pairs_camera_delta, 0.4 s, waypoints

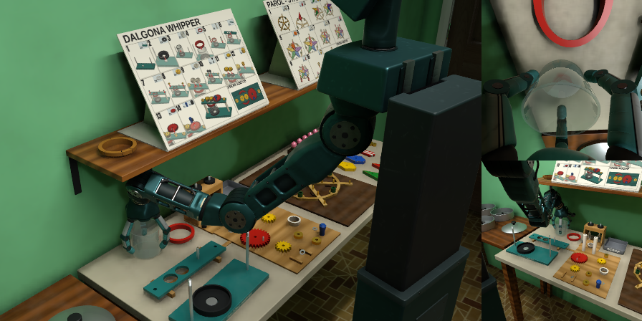R -270 230 1453, 0 89 46, 28 44 -85, 82, tips 0 -50 152, 42 25 152, -42 24 152. Base. Camera 1698, 0 -89 -45

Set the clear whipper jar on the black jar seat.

position x=+10 y=-9 z=-14 rotation rx=+1.9 ry=-2.1 rz=+1.1 grip=-15 thumb thumb_x=+0 thumb_y=+13 thumb_z=-2 index index_x=-18 index_y=-11 index_z=-4 middle middle_x=+18 middle_y=-10 middle_z=-4 | base forward=+0 left=+0 turn_left=+0.0
